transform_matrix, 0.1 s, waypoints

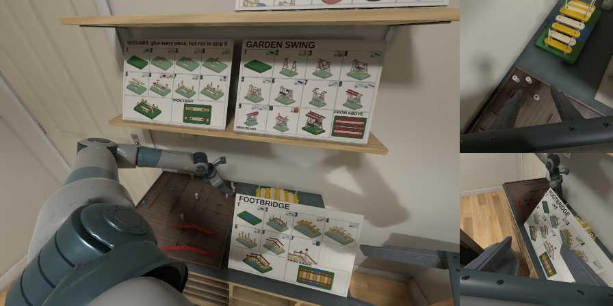R 393 -60 344, -1 71 -71, 100 1 0, 113. L 551 465 77, 46 -18 -87, -37 -93 0, 65. Base. Head 42 36. Camera 119 60 743, 60 54 -59, 67 -74 0
right matrix: -0.003 1.000 -0.009 0.393 0.708 0.008 0.706 -0.060 0.707 -0.004 -0.708 0.344; gripper: 0.113
left matrix: 0.805 -0.373 0.461 0.551 -0.324 -0.928 -0.184 0.465 0.497 -0.001 -0.868 0.077; gripper: 0.065
base: 0.000 0.000 0.000
head: 0.732 0.629

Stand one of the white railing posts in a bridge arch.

right matrix: -0.005 1.000 -0.004 0.393 0.715 0.006 0.699 -0.061 0.699 0.001 -0.715 0.344
left matrix: 0.805 -0.373 0.462 0.546 -0.324 -0.928 -0.184 0.473 0.497 -0.001 -0.868 0.073; gripper: 0.060
base: 0.000 0.000 -0.001
head: 0.716 0.631
